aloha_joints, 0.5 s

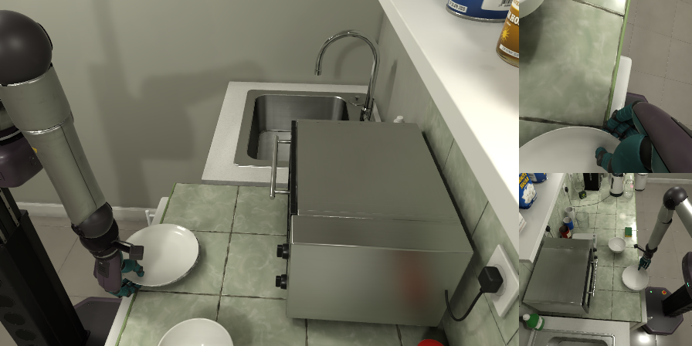R joints 39 63 5 118 -10 0 90, 353 -130 28, 29 59 -75, -33 -67 -66, 12, tips 16 41 122, 21 68 125, 4 68 125, -12 68 122, -27 67 109. Torso joints 931. Camera 681 -710 820, -5 78 -62, 100 7 0
[0.680, 1.093, 0.089, 2.064, -0.173, -0.001, 1.565, 0.12, 0.016, 0.041, 0.122, 0.021, 0.068, 0.125, 0.004, 0.068, 0.125, -0.012, 0.068, 0.122, -0.027, 0.067, 0.109, 0.931]

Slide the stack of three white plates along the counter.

[1.097, 1.219, 0.286, 2.155, -0.245, -0.157, 1.605, 0.37, 0.015, 0.022, 0.124, 0.021, 0.073, 0.125, 0.004, 0.071, 0.125, -0.012, 0.072, 0.122, -0.027, 0.073, 0.109, 0.930]
